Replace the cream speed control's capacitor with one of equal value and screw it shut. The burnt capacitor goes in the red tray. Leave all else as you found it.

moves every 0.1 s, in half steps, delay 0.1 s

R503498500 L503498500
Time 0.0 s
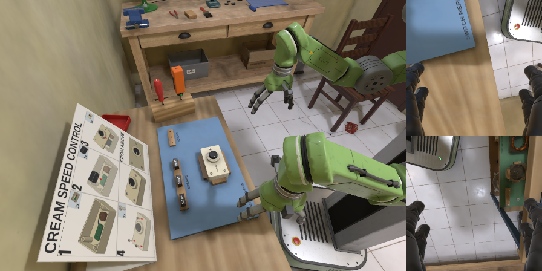C550 R563631399500600500401500484126t518426647i518574647m482574647r482426647e635596396 L540631297500600501600501496126t518574647i518426647m482426647r482574647e612596297

L502500499
L502502496497504500500
L503504490493510501500
L503508485489516499500
L504512476483522498500
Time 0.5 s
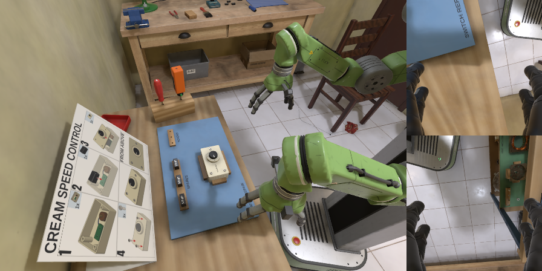C550 R563630399500600500401500484126t518426647i518574647m482574647r482426647e635596396 L540631296500600498600500492126t518574647i518426647m482426647r482574647e612596298

L504516469478530497500
L503518465473536495500
L501516459471542492500
L500516452467550490500
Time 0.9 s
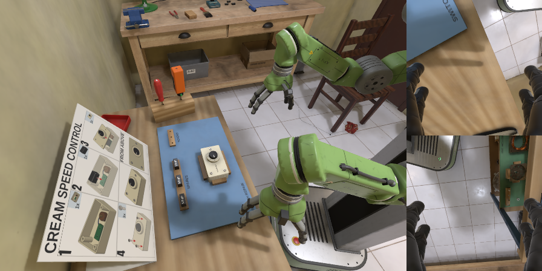C550 R563630399500600500401500484126t518426647i518574647m482574647r482426647e635596396 L540635289500599483596495472126t518574647i518426647m482426647r482574647e613597298

L500512449462556487500e509516505
L496508447455562482500e511518507
Re498498501 L492502445450568476500e512520506
L485494446447574471500e515518506
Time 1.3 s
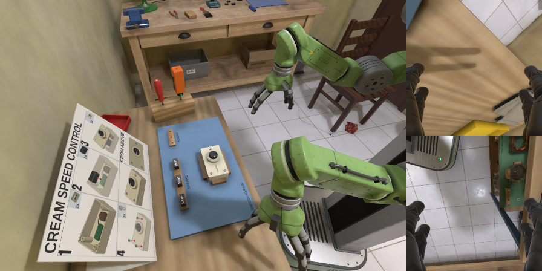C550 R563630399500600500401500484126t518426647i518574647m482574647r482426647e635596396 L539637277498591458576474440126t518574647i518426647m482426647r482574647e615600299

Re500498500 L480486449442578465500e518518506
R502500499e500496500 L474478457435582457500e519518505
L465470469429584449500e519520505
Re500498500 L456464483423584441500e521520504
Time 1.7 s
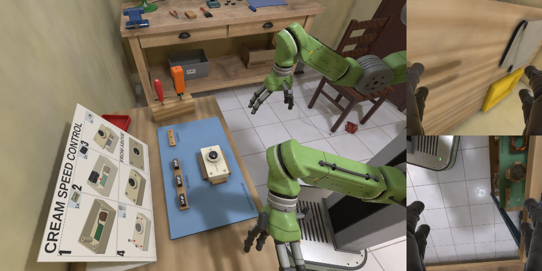C550 R563631399500600500401500484126t518426647i518574647m482574647r482426647e635595396 L534634266486568428523432431126t518574647i518426647m482426647r482574647e619604300

L450460501415584434500e525522503
L445456523407584430500e528520501
L440458550399582427500e530520499
Re498498501 L440466575391578426500e532522498
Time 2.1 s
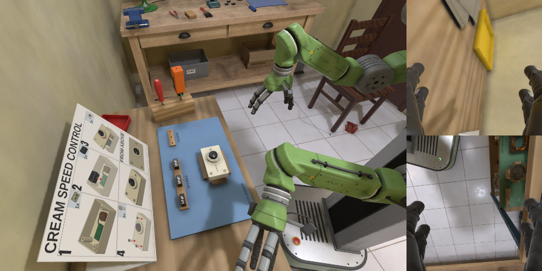C550 R563631399500600500401500484126t518426647i518574647m482574647r482426647e635595396 L523625265460531414455412489126t518574647i518426647m482426647r482574647e623608301

Re497506500 L441474600382576427500e532522495
L447488620378572433500
L458502635376568440500
L469512636379564450500
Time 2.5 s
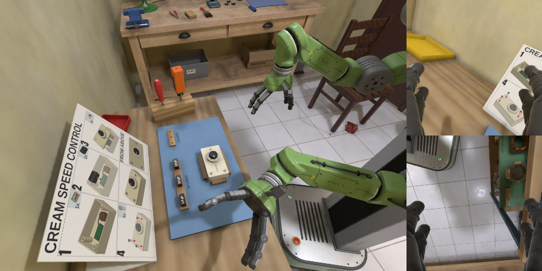C550 R563631399500600500401500484126t518426647i518574647m482574647r482426647e634596396 L509619285423498436438475574126t518574647i518426647m482426647r482574647e629611301

L480522630389560462500
L488528614402558473500
L492528590420554479500
L495524565437548481500
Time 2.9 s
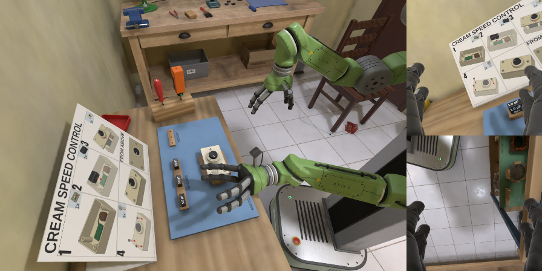C550 R563631399500600500401500484126t518426647i518574647m482574647r482426647e634596396 L503623314402489481478557579126t518574647i518426647m482426647r482574647e634611299

L495516542455544485500
L497510522469542483500
L496506508482538481500
L497500500494534479500e496508501
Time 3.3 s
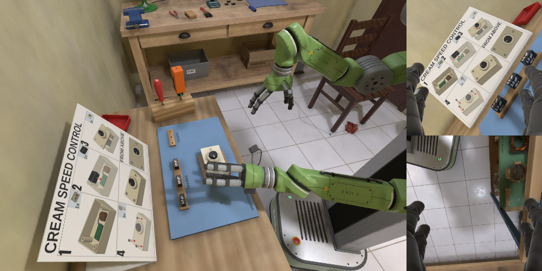C550 R563631399500600500401500484126t518426647i518574647m482574647r482426647e634596396 L502628325401501515509583555126t518574647i518426647m482426647r482574647e637612298

L498496494503530478500
L501494494510528477500e480486500
L502494493516528472500e473496498
L504486489519526470500
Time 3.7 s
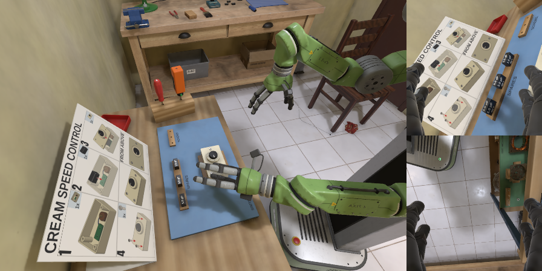C550 R563631399500600500401500484126t518426647i518574647m482574647r482426647e635595396 L501628325409516537534579550126t518574647i518426647m482426647r482574647e635612298

L506482485521522466500e465486494
L512480483523520464500e463488491
L517480479521518466500e461488490
L520478474518516465500e462486487
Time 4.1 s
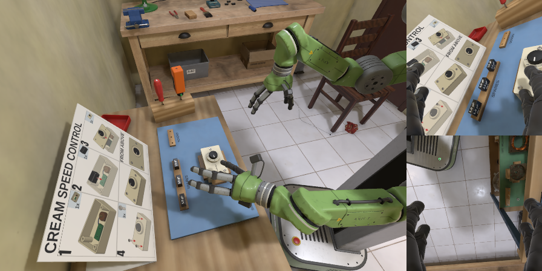C550 R563631399500600500401500484126t518426647i518574647m482574647r482426647e635596396 L503626323422529555560560553126t518574647i518426647m482426647r482574647e628610297

L524478469516514465500e462486484
L527478463511512466500e464484483
L529480459507512467500e467484480
L531482455502510468500e470484481
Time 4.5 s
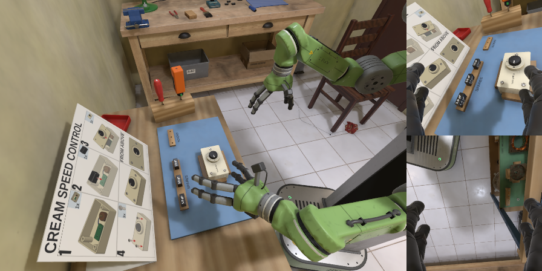C550 R563631399500600500401500484126t518426647i518574647m482574647r482426647e635595396 L507622318435538566576539552126t518574647i518426647m482426647r482574647e622607294

L533486454499506470500e472484481
L531488452499504473500e478482482
L530488451497502474500e478482482
L530488451494502477500e481484482
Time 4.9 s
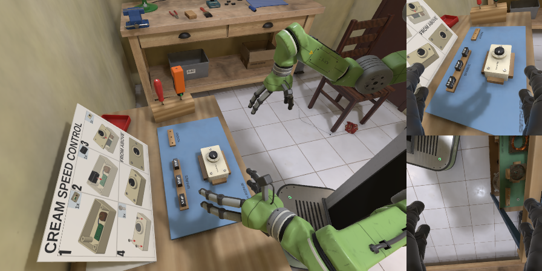C550 R562631399500600500401500484126t518426647i518574647m482574647r482426647e635595396 L515619307450551570586519548126t518574647i518426647m482426647r482574647e617604290

L529492452493500478500
L525494455492498481500
L524494456492498483500e486490486
L523494461492498486500e486494486
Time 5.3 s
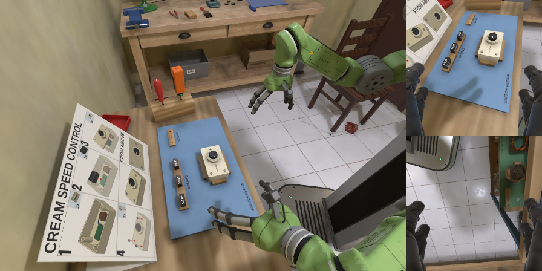C550 R562631398500600500401500484126t518426647i518574647m482574647r482426647e635595396 L521618296458561567587507548126t518574647i518426647m482426647r482574647e614600287

L518494465493498488500e489492486
L517494469494498489500e490490487
L514496476494498492500
L511496481495498494500
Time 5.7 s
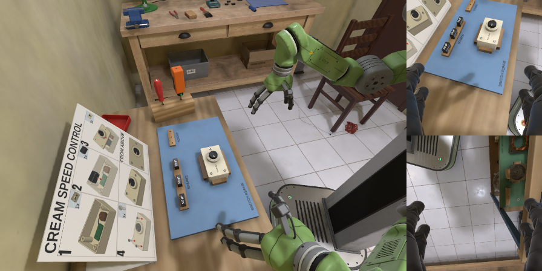C550 R563631398500600500401500484126t518426647i518574647m482574647r482426647e635595396 L525617288463568564587501549126t518574647i518426647m482426647r482574647e612599284

L509496488496498495500
L505498493
hold
hold
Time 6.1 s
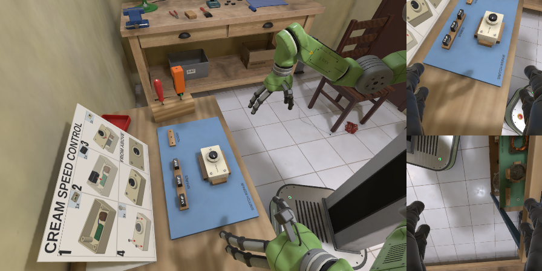C550 R563631398500600500401500484126t518426647i518574647m482574647r482426647e635595396 L526617285464570561586500550126t518574647i518426647m482426647r482574647e612598283

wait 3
L504496502
hold
hold
L504498502
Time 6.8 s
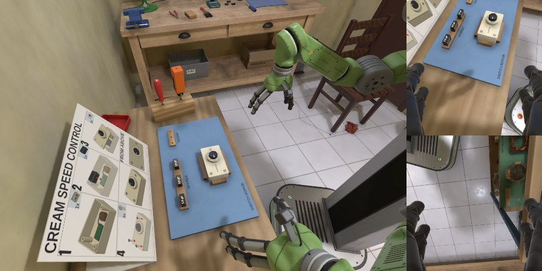C550 R563631398500600500401500484126t518426647i518574647m482574647r482426647e635595396 L526617285464571561586500550126t518574647i518426647m482426647r482574647e612598283

hold
R502500506501498502500
R500500510504496502500
R498502517508492501500
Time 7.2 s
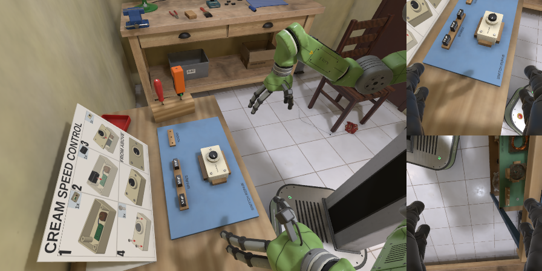C550 R562631399499600500401499483126t518426647i518574647m482574647r482426647e635596396 L527616285464570561586500550126t518574647i518426647m482426647r482574647e612598283

R497502522512490503500
R494502528514488504500
R490500533517484505500e503500500 Le500502500
R487498538521482507500e503500500
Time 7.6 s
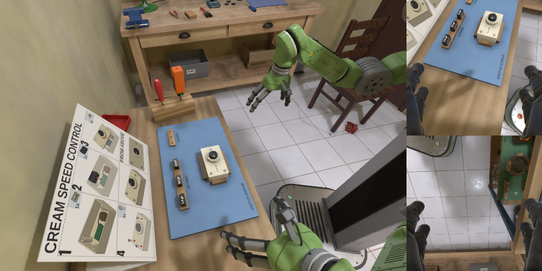C550 R561631404497600509403499475126t518426647i518574647m482574647r482426647e635597396 L527617285464570561586500550126t518574647i518426647m482426647r482574647e612598283

R483498544525480509500e503504500
R479496547527476509500e503504500
R473490549530474509500e504502499
R464486548533470512500e506504501
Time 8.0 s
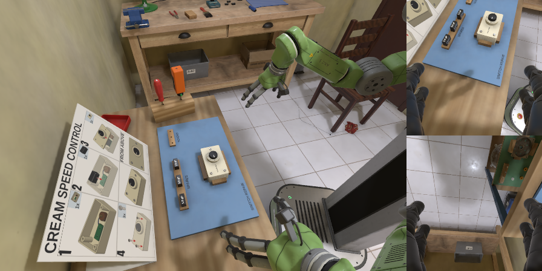C550 R556630414489596526408500460126t518426647i518574647m482574647r482426647e635597396 L527616285464570561586500550126t518574647i518426647m482426647r482574647e612598283

R459482548535468516500e507506499
R452474545536468517500e509506498
R445466543538466519500e509504498
R439460535540462519500e509504498
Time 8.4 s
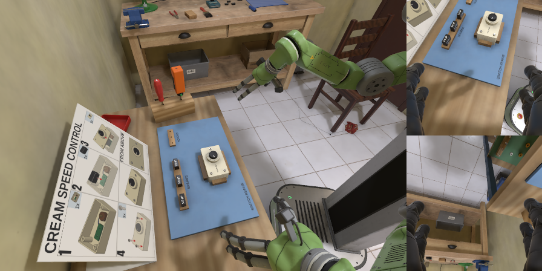C550 R546626425471585544420504440126t518426647i518574647m482574647r482426647e637597396 L527616285464570561586500550126t518574647i518426647m482426647r482574647e612598283

R434454526543460522500e512506499
R431446516543460525500e513508497
R431438506542460528500e513508500
R429430494543458529500e513508500
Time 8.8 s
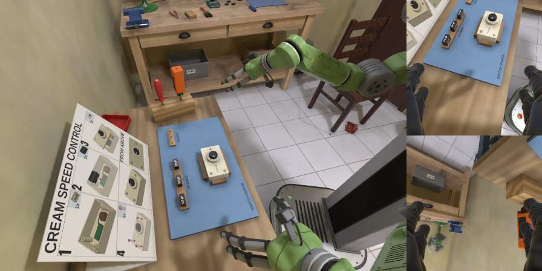C550 R532617430449567554436513424126t518426647i518574647m482574647r482426647e638598396 L527616285464570561586500550126t518574647i518426647m482426647r482574647e612598283

R431424480543456532500e514506499
R437420465544456534500e514506499
R445416452543456535500e514506499
R453412440544456537500e513508500
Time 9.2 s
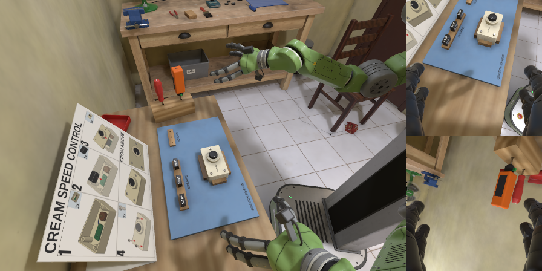C550 R515598425419532549459529413126t518426647i518574647m482574647r482426647e640599396 L527616285464570561586500550126t518574647i518426647m482426647r482574647e612598283

R466408438547458540500e513508500
R482398451559466540500
R497388477581478538500
R510392487598488535500
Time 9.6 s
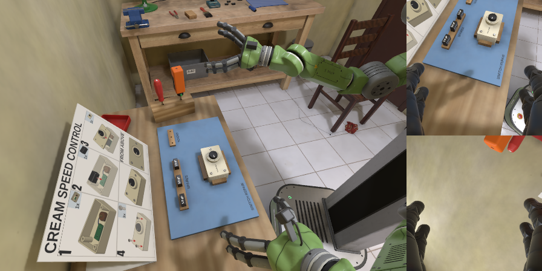C550 R508576413405492530471554421126t518426647i518574647m482574647r482426647e642600396 L527616285464570561586500550126t518574647i518426647m482426647r482574647e612598283

R516412478608492530500
R516442462609494522500
R513476449608492512500
R512502447606492506500
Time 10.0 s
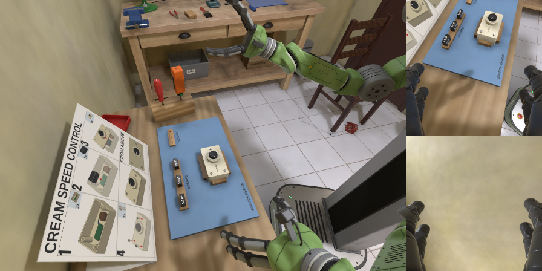C550 R510560406408461504461590478126t518426647i518574647m482574647r482426647e642604396 L527616285464571561586500550126t518574647i518426647m482426647r482574647e612598283

R512522457602494501500
R513534472597496497500
R514548486592496494500
R514558499588498489500
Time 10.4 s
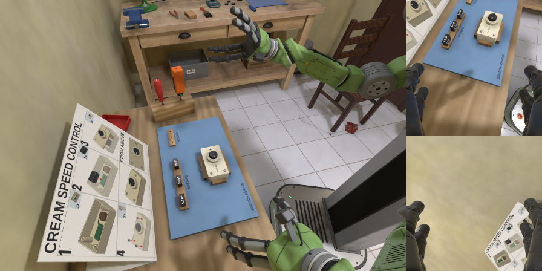C550 R512564397408468477461585535126t518426647i518574647m482574647r482426647e643602397 L527616285464570561586500550126t518574647i518426647m482426647r482574647e612598283

R514570512583500486500
R516572523575500482500
R503498500500500500500
hold
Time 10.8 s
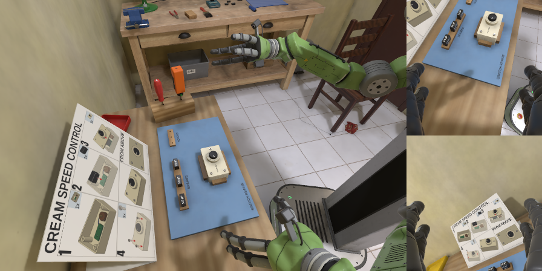C550 R514574397407487466465563570126t518426647i518574647m482574647r482426647e644600397 L527616285464570561586500550126t518574647i518426647m482426647r482574647e612598283

hold
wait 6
R502500503
hold
hold
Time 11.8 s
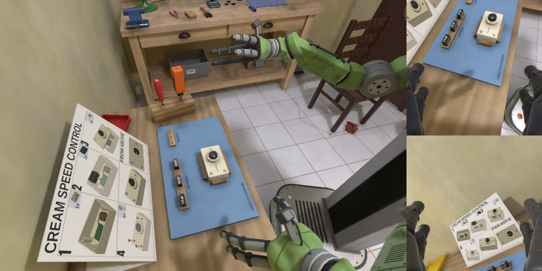C550 R514574397407487466465562570126t518426647i518574647m482574647r482426647e644600397 L527616285464570561586500550126t518574647i518426647m482426647r482574647e612598283

hold
B502498501
B507490505
B515479511
B523469516
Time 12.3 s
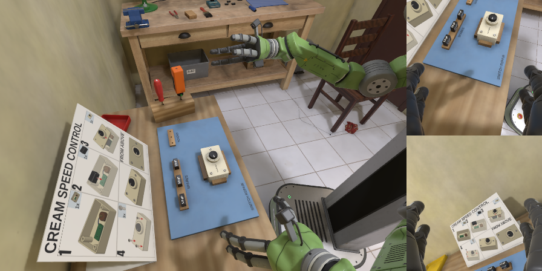C550 R513574396407487465465562570126t518426647i518574647m482574647r482426647e643600399 L526616285464570561586500551126t518574647i518426647m482426647r482574647e611598285

B529461520
R494506512 L495500509 B499502499
R512490480 B496506497
L519496470
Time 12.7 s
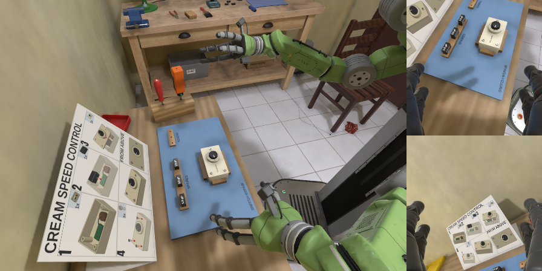C550 R504577406408487463464564568126t518426647i518574647m482574647r482426647e637601407 L521617295463572559585500553126t518574647i518426647m482426647r482574647e608598292

hold
hold
hold
hold
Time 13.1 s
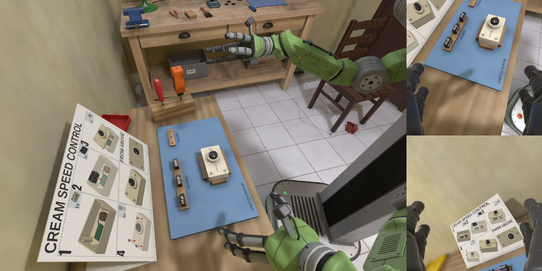C550 R509573397408487463463561570126t518426647i518574647m482574647r482426647e638600405 L525616287462570561585500553126t518574647i518426647m482426647r482574647e609598290

hold
hold
L508498491
hold
